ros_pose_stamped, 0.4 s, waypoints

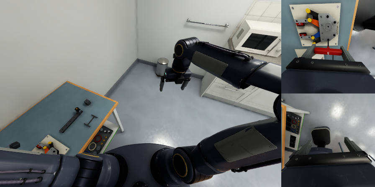R 394 -206 370, 0 0 -100, 0 -100 0, 110. L 112 594 140, 0 0 -100, -59 -81 0, 83. Base. Camera 47 -5 774, 62 -5 -78, -8 -100 0
right_pose: {position: {x: 0.3943, y: -0.2060, z: 0.3702}, orientation: {x: 1.000, y: -0.001, z: -0.001, w: 0.000}}
right_gripper: {position: 0.1100}
left_pose: {position: {x: 0.1117, y: 0.5938, z: 0.1396}, orientation: {x: -0.951, y: 0.310, z: 0.003, w: 0.001}}
left_gripper: {position: 0.0833}
base: {forward: 0.0000, left: 0.0000, turn_left: 0.000}

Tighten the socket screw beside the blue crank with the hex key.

right_pose: {position: {x: 0.3942, y: -0.2064, z: 0.3702}, orientation: {x: 1.000, y: 0.000, z: -0.001, w: 0.000}}
left_pose: {position: {x: 0.1112, y: 0.5930, z: 0.1469}, orientation: {x: -0.936, y: 0.351, z: 0.003, w: 0.001}}
left_gripper: {position: 0.0734}
